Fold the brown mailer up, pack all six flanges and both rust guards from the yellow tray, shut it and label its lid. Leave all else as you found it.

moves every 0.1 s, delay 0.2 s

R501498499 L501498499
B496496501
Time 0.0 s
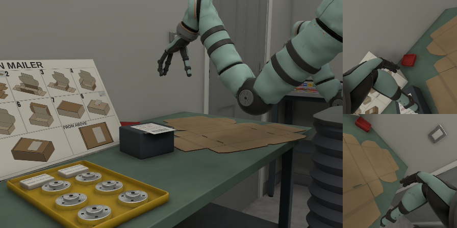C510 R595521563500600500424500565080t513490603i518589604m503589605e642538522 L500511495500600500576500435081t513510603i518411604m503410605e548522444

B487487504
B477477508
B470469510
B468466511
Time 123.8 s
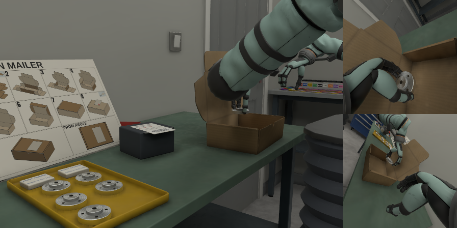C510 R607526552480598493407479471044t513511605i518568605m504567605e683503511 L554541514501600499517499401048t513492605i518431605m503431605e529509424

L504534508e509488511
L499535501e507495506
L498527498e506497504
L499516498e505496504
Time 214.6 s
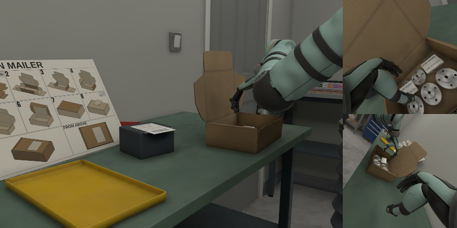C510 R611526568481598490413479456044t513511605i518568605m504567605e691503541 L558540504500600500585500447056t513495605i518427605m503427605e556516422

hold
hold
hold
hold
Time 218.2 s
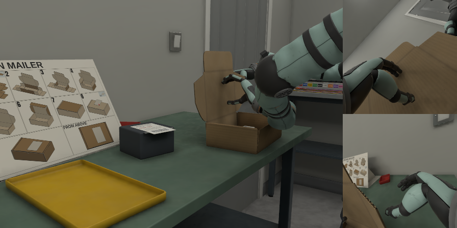C510 R553525560451550429418500557054t513506605i518573605m504573605e660510545 L544528520428524565518597484056t513495605i518427605m503427605e554509424

Le524531484
Le528529486
L500499498501501500500e532527489
Le535524492
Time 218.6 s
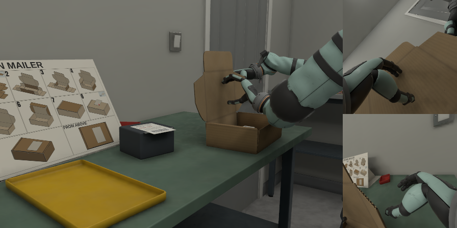C510 R554525560451550429418500557054t513506605i518573605m504573605e660510545 L544528519428525565518597484056t513495605i518427605m503427605e562523416

Le538520495
L500498498e540516499
Le532510502
L500500498
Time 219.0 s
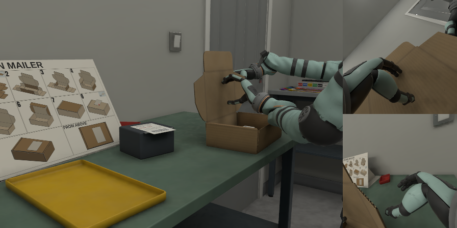C510 R554525560451550429418500557054t513506605i518573605m504573605e660510544 L544528519429525566519597484056t513495605i518427605m503427605e577533412

hold
hold
hold
R503498493
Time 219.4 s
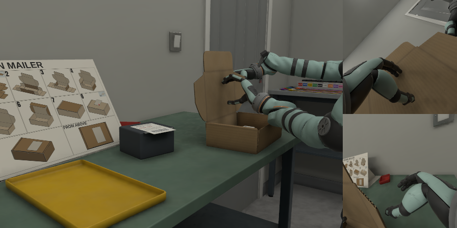C510 R554525560451550429418500557054t513506605i518573605m504573605e659510544 L544528519429524566518597484056t513495605i518427605m503427605e585536412

R506498487 L500498499
R511497479
R514496471
R508496467t500499500
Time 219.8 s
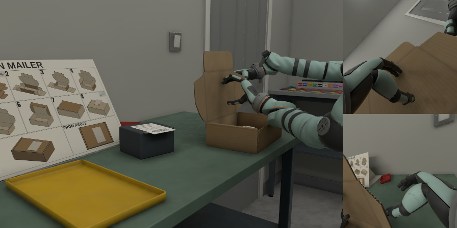C510 R555525558451550429418500557054t513506605i518573605m504573605e662511544 L544528519429524566518597484056t513495605i518427605m503427605e585536412

R498498465t501496500
R487499466
R480500471t502494500
R479499479 Lm500499500
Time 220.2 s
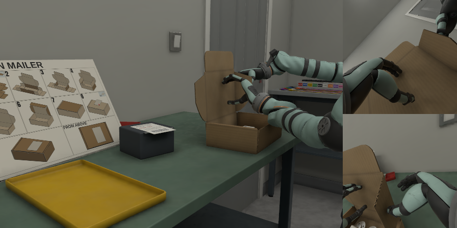C510 R558525545451550429418500557051t511509605i518573605m504573605e669513544 L544528519429524566518597484056t513495605i518427605m503427605e585536412

R483498486
R491498493t503499500
R497498497
Rt503501500
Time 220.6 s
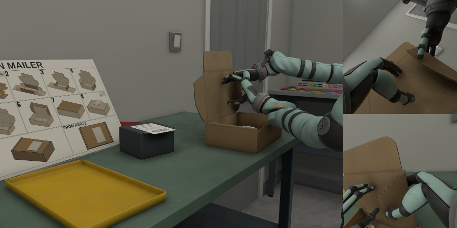C510 R550525535451550428417500556057t512503604i518573605m504573605e662514542 L544528519429524566518597484056t512495604i518427605m503426605e585536413

Rt502502500
Rt501500500i500497500m500497500
R499499499i500494500m500495500
R497499499t500500501m500495500
